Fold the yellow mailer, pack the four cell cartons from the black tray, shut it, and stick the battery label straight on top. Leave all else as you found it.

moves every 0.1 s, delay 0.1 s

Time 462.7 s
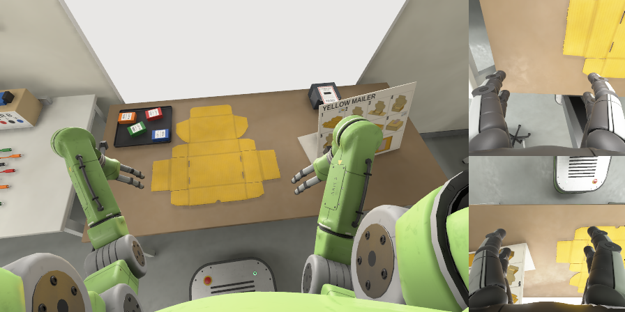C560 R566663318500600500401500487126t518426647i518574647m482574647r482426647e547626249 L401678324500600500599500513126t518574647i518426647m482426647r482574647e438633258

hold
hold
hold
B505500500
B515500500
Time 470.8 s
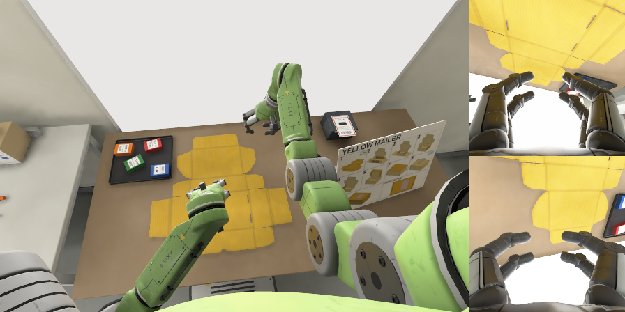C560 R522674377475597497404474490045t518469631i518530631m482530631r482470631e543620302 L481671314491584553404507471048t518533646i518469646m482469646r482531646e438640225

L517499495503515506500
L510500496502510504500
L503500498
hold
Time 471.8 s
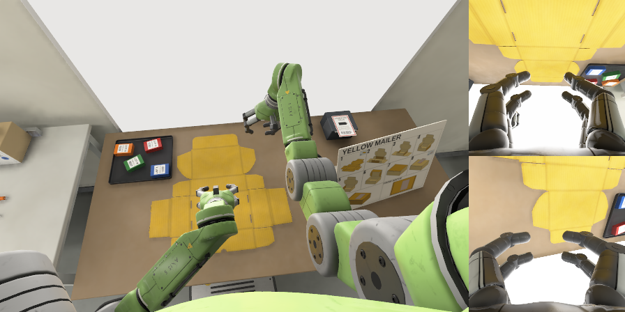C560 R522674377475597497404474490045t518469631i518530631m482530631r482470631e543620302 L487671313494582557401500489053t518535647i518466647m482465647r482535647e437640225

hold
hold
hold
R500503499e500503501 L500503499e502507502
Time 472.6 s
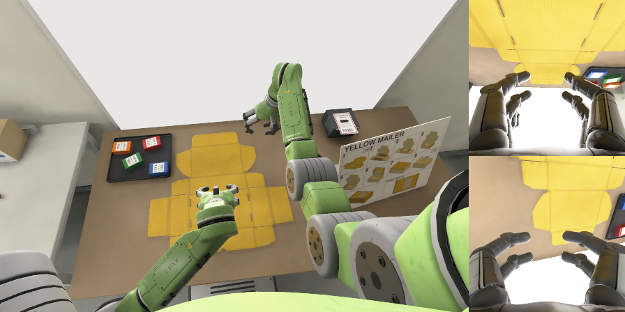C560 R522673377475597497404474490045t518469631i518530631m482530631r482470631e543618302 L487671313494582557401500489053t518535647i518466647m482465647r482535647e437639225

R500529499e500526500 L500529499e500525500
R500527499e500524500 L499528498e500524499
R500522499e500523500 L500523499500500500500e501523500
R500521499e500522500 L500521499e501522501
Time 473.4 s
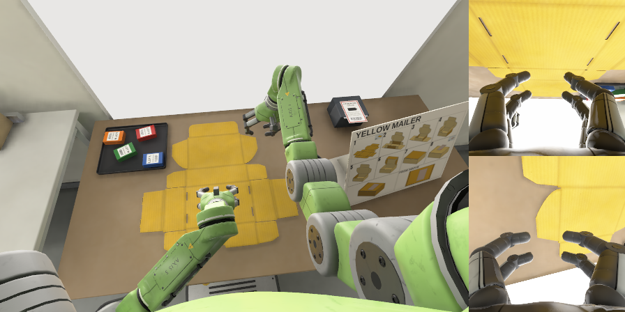C560 R522675377474597497404474490045t518469631i518530631m482530631r482470631e543619302 L487672313494582557401500489053t518535647i518466647m482465647r482535647e437640225

R500516499e500520501 L500516499e502522501
R500509499e500514501 L500509499e502516501
hold
hold
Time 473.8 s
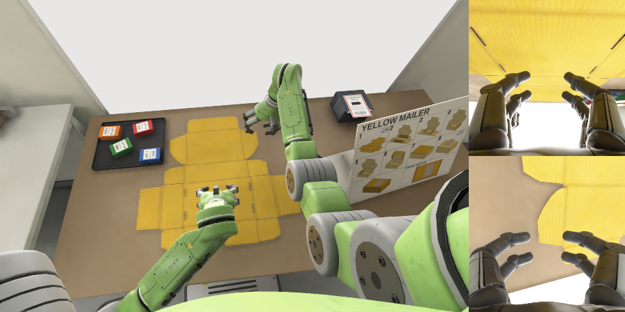C560 R522673377475597497404474490045t518469631i518530631m482530631r482470631e543620302 L487670313494582557401500489053t518535647i518466647m482465647r482535647e437641225

hold
hold
hold
R497511500 L499509500
R493522500 L499517499
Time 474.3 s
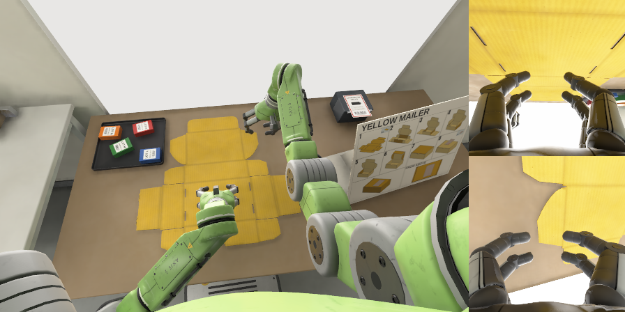C560 R522674377475597497404474490045t518469631i518530631m482530631r482470631e543620302 L487671313494582557401500489053t518535647i518466647m482465647r482535647e437641226

R492527500 L499521499
R493523501 L500520500
R496515500 L500515499
R499507499 L500509499
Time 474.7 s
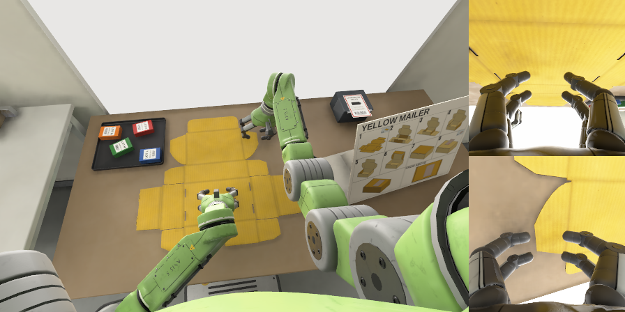C560 R519684377475597496404474490045t518469631i518530631m482530631r482470631e542621302 L487679313494582557401500489053t518535647i518465647m482465647r482535647e436641224

R500504498 L500506499
R500503498 L500505499
R500502499 L500505499
R500503499 L500506499
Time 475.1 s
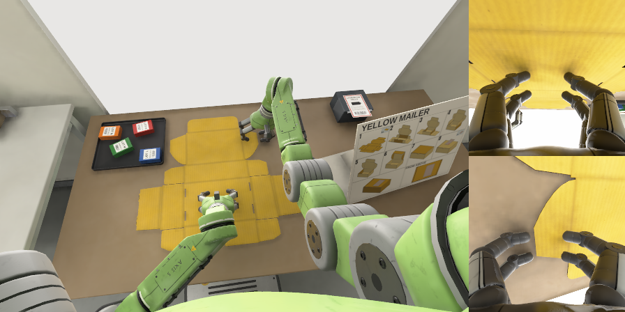C560 R518687377475597497404474490045t518469631i518530631m482530631r482470631e542622302 L487682313494582557401500489052t518535647i518466646m482465647r482535647e436641224

L500506499
hold
hold
hold
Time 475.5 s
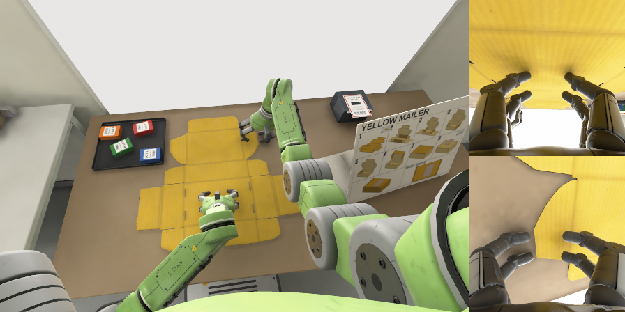C560 R518687377474597497404474490045t518469631i518530631m482530631r482470631e542622303 L487682313494582557401500489053t518535647i518467646m482465647r482535647e436641225

R499500500 Lt501498500i500498501
R499501500
R499502499
R500502499 Li500497501
Li500497502
hold
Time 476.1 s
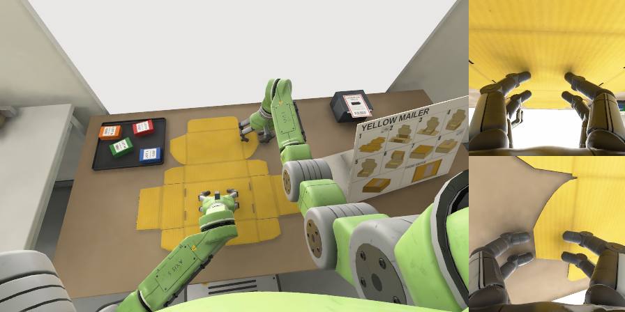C560 R518688378475597497404475490045t518469630i518530631m482530631r482470630e542622303 L487682314494582557401500489052t518535647i518467646m482465647r482535647e436641225

Lt500497500
hold
Li500496501
R499502499 Lt501497500
R497501499t500500501 Li500495501
R496502499r500499500 Lt501497500
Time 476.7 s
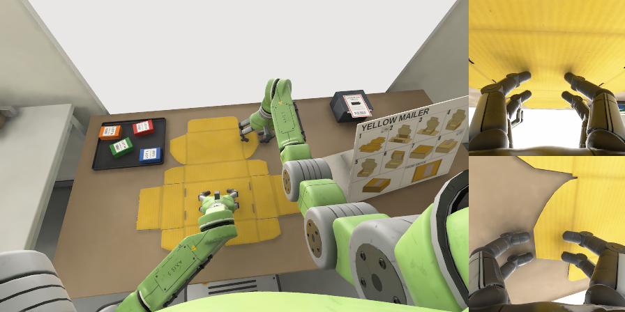C560 R518688378475597497404475490045t518469630i518530631m482530631r482470630e542622303 L487682314494582557401501489052t518535647i518467646m482465647r482535647e436641225

R497502498
R497502498
R497502498
R497501498 Li500495502
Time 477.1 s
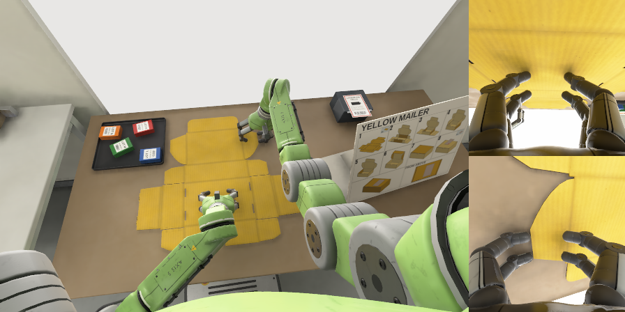C560 R517688377475597497404475490045t518469631i518530631m482530631r482469630e541622303 L487682314494582557401501489052t518535647i518466646m482465647r482535647e436641225

R497501498t500501501
hold
Rt500502500 Li500494502
Ri500496499m500496499r500503499
Rt500504499i500492498m500492498r500507498 Lt501496499i500493501
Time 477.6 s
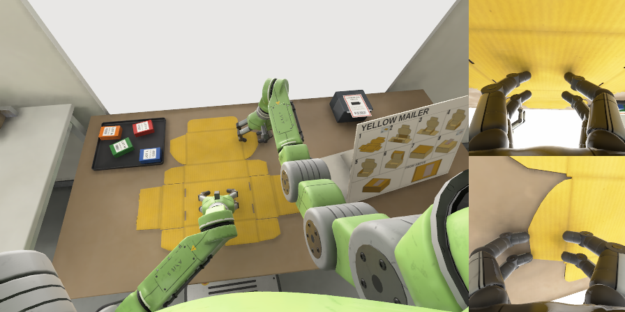C560 R516687377475597497404475490046t518468631i518530631m482530631r482469630e541622303 L487682314494582557401501490052t518535647i518467647m482465647r482535647e436641224

Rt500507498i500489496m500489496r500511496
R497502498t500505499i500493498m500493498r500509498
R496501499t500505499r500507499
Rt500498501i500510503m500510503r500493503 Lt500499500
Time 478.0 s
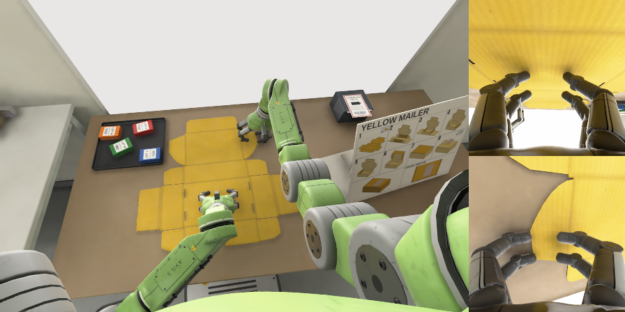C560 R516688377475597497404475490034t518471630i518521628m482521628r482477628e541622303 L487682313495582557401501489051t519533646i518465646m482465647r482535647e436641224

Ri500510503m500510503 Lt500500501
Lt500501501
Rt500498501r500494502
Lt500502501i500496501
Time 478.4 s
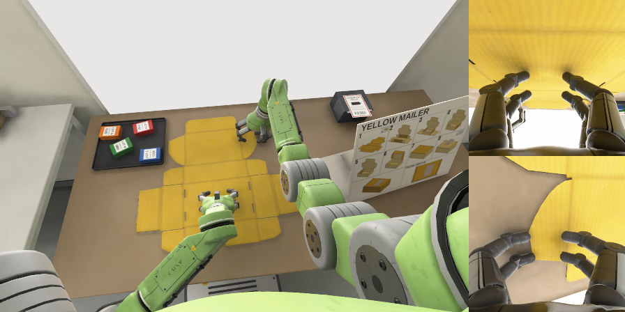C560 R515688377475597497404475490044t518469631i518529630m482529630r482473629e541622303 L487682314495582557401501489051t519532646i518464647m482465647r482535647e436641225

R500500499r500494502 Lt499503501
R500499499 Li500497501
R499497498t500501500 Lt500504501
R499496498t500501499r500496501 Lt500504501
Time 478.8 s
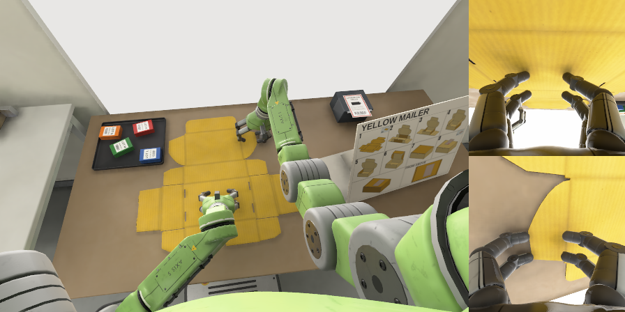C560 R515687377475597497404475490046t518468631i518530631m482530631r482469631e541622303 L487682313495582557401501489052t518532646i518465646m482465647r482535647e436641225

R499495499t500502499r500499500
R499495500r500502499 Lt500504501
R499496500
R499496500 Lt501504501
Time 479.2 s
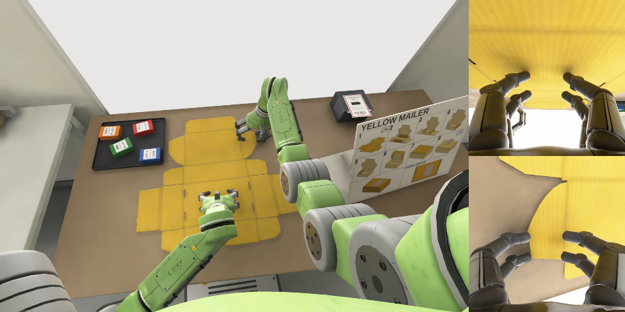C560 R514685377475597497404474490044t518470631i518530631m482530631r482468631e540622302 L487682313495582557401501489052t518533647i518465646m482465647r482535647e436641225

Rr500501500 Lt501505501
hold
Li500497501
Lt501505500
hold
R502501500 L498508499t501505500
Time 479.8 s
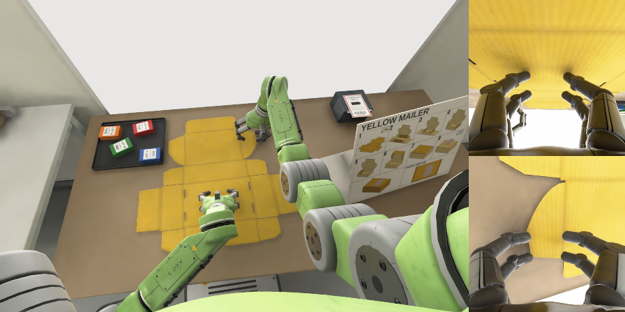C560 R514685377474597497404474490044t518470630i518530631m482530631r482469630e540622302 L487682313495582557401501489052t518534646i518466646m482465647r482535647e436641225

R504502501500499500500 L498509499t501505501i500496502
R504503501 L498511499
R504503501500499500500 L497512499
R503504501500499500500
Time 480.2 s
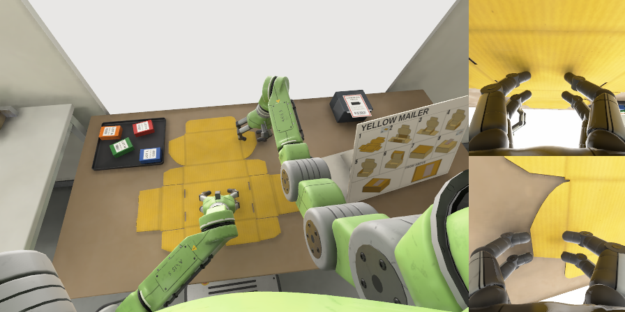C560 R516686378474597497404474489044t518470630i518530631m482530631r482469630e541622303 L488682314495582558401501490052t518535646i518467646m482465647r482535647e436641225

R501504501
R499503500 Li500494502
R499503500
R499503500
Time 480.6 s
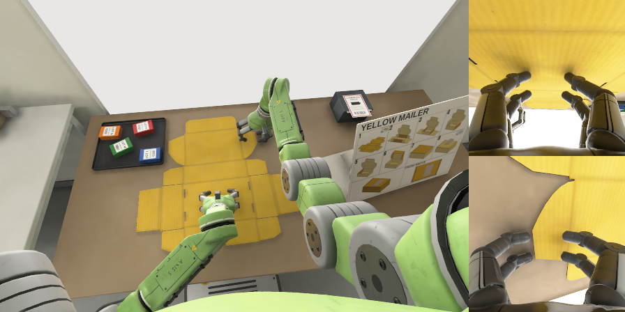C560 R516687378474597497404474488044t518470630i518530631m482530631r482469630e541622304 L488682314495582557401501490052t518535646i518467646m482465647r482535647e436641225

R499503501
R498502500 Li500493502
R497502500
R496502499
